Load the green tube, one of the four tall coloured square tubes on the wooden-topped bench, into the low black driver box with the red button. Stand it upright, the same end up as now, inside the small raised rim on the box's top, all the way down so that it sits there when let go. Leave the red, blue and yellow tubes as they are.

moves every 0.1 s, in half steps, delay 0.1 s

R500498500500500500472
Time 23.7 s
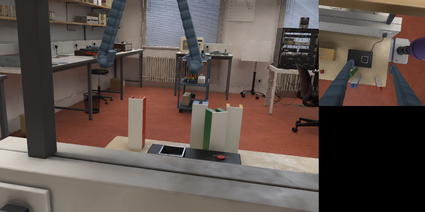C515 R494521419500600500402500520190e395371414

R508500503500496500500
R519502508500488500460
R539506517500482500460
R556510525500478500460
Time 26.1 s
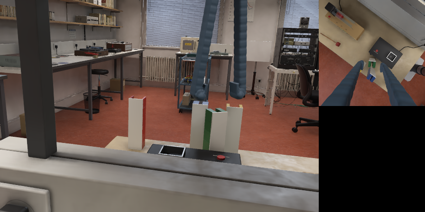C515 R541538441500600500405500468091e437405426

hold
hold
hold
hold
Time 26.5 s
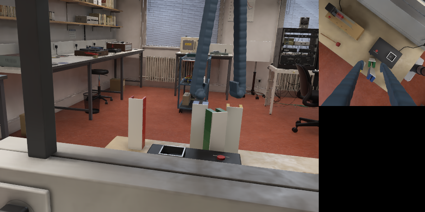C515 R541538441500600500405500468091e437405425

R500512498500500500470
R502532496
R502552494
R500560494
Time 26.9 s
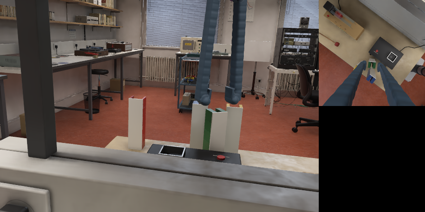C515 R541541440500600500405500468061e438406425

R500564496
R500562498
R500550500
R498534500
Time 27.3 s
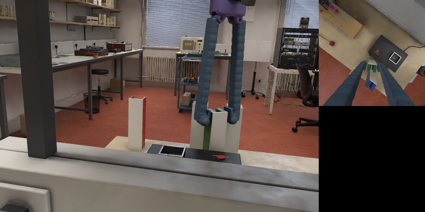C515 R541557439499600500405499468061e441411425

R498516500
hold
hold
R500496498500500500473
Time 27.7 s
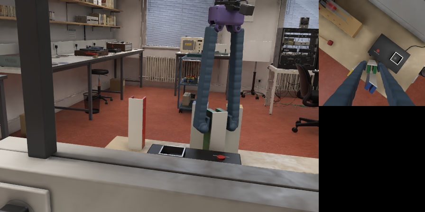C515 R541561440500600500405500468061e443412426

hold
hold
hold
hold
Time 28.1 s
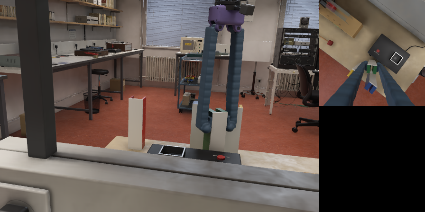C515 R541561439500600500405500468045e443412426

hold
R500478500
R500458500500502500500
R500430500500506500500
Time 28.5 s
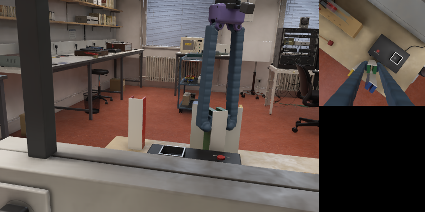C515 R541560439499600500405499468045e442412426

R498410498500510500500
R498394498500516500500
R491392493500522500500
R466412473500526500500
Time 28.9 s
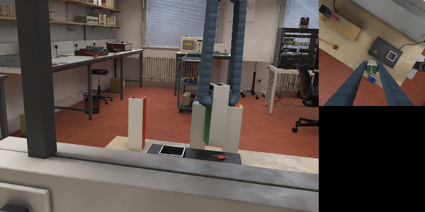C515 R541540439500600500403500478045e438406425

R440436451500526500500
R421460435502528500500
R415478431500528502500
R415492431500526504500
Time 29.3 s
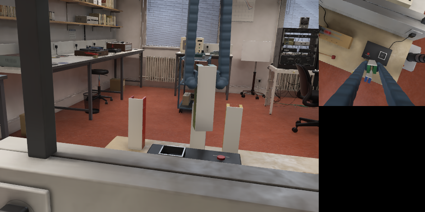C515 R530529430502600501400502495045e425392419

R421498435498524506500
R436510449498522504500
R455522462498520504500
R476524480498512504500
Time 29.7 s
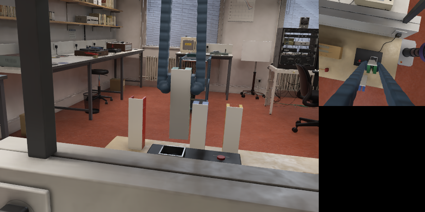C515 R513530417501600501401501514045e412382413

R491518491
R498508498
R500498500500502500500
hold
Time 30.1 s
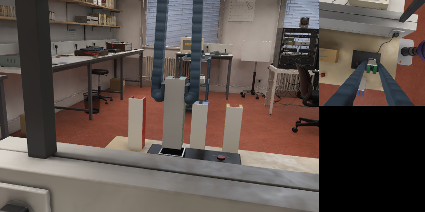C515 R510535414499600500402499519045e413382412

hold
hold
R498498498
R498502496
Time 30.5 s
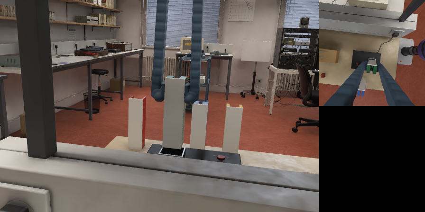C515 R510535414500600500402500520045e413382412

R498504494
R498504496
R498506498
R498506498
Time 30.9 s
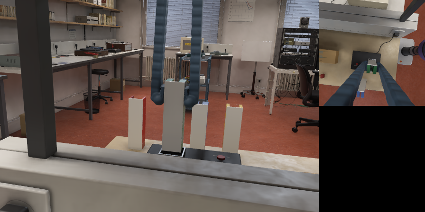C515 R510537414500600500402500520045e413382412

R498506498
R498506500
R500506500
R500506500
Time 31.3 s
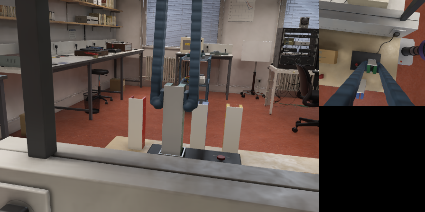C515 R509539413500600500402500520045e414383412

R500506500
R498506500
R498506500
R500506498
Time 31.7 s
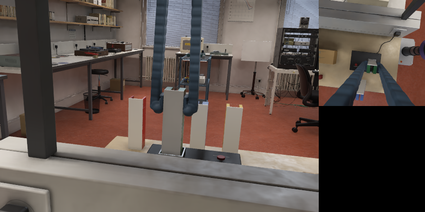C515 R509542413500600500402500520045e415384412

R500506498
R500504500
R500496500
hold
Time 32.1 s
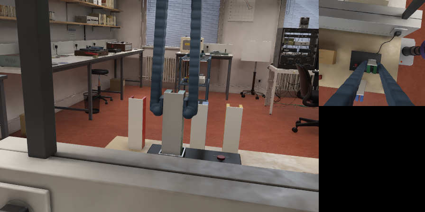C515 R509543413500600500402500520045e415384412

hold
hold
hold
hold
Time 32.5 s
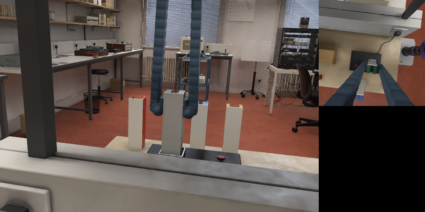C515 R509543413500600500402500520045e415384412

R500498500500500500531
hold
R500496500
hold
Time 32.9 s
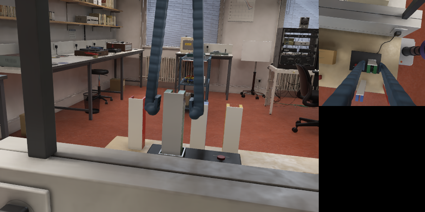C515 R509543413499600500402499520076e416384412

R500492500
R500480500
R500460500
R498438498
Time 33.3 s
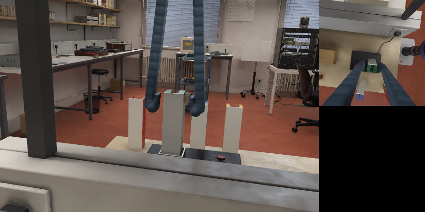C515 R510541413500600500402500520076e415384412

R500420498
R500406502
R501400510
R504410522
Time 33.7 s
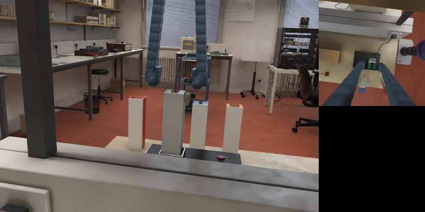C515 R510523414500600500402500520076e409380412

R508426531
R506446531
R504464524
R501482512
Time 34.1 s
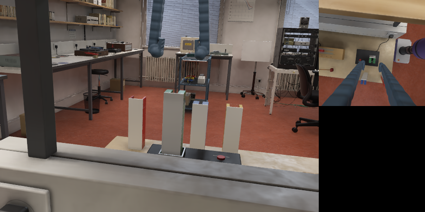C515 R511509420500600499402500520076e406378414

R502494504
hold
hold
hold
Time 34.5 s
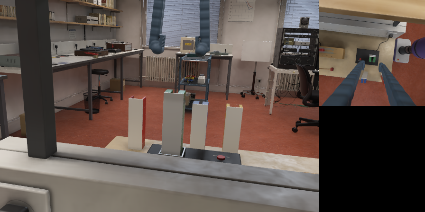C515 R511508421499600500402500520076e406378415

hold
hold
hold
hold
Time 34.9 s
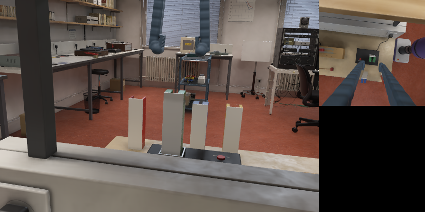C515 R511508421499600500402500520076e406378415

hold
hold
hold
hold
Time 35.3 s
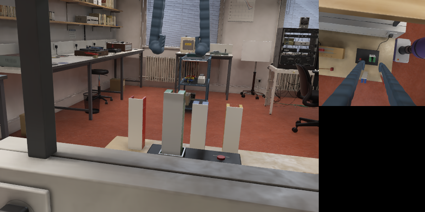C515 R511508421499600500402500520076e406378415

done
